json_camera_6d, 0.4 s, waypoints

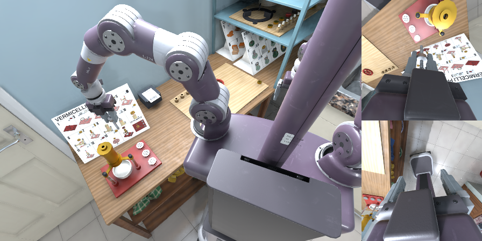R 457 -90 805, 12 60 79, 90 27 -34, 94. L -295 -8 813, 12 60 79, -99 6 10, 27. Base. Camera 948, -12 -60 -79
{"right": {"position": [0.457, -0.090, 0.805], "rotation": [0.422, -0.751, 0.509, 0.899, 0.273, -0.342], "gripper": 0.094}, "left": {"position": [-0.295, -0.008, 0.813], "rotation": [-0.012, 0.799, -0.601, -0.993, 0.060, 0.099], "gripper": 0.027}, "base": [0.000, 0.000, 0.000]}

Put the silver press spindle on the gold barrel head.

{"right": {"position": [0.457, -0.090, 0.805], "rotation": [0.422, -0.751, 0.508, 0.899, 0.273, -0.343], "gripper": 0.094}, "left": {"position": [-0.326, 0.022, 0.762], "rotation": [0.261, 0.751, -0.607, -0.959, 0.275, -0.072], "gripper": 0.015}, "base": [0.000, 0.000, 0.000]}
